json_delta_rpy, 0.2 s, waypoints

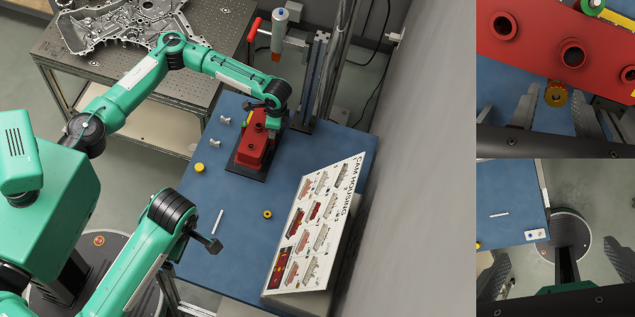R 501 -18 524, 0 0 -100, 0 -100 0, 110. L 541 582 135, 0 1 -100, -18 98 1, 38. Base. Camera 747 -351 1672, -16 45 -88, 94 34 1

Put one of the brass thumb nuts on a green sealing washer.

{"right": {"position": {"x": 0.6, "y": -0.1, "z": -0.2}, "rotation": {"roll": 0.1, "pitch": -0.1, "yaw": 0.0}}, "left": {"position": {"x": -0.7, "y": -0.4, "z": -0.4}, "rotation": {"roll": 0.0, "pitch": 0.1, "yaw": 21.0}, "grip": 0.33}, "base": {"forward": 0.6, "left": -0.4, "turn_left": 0.0}}
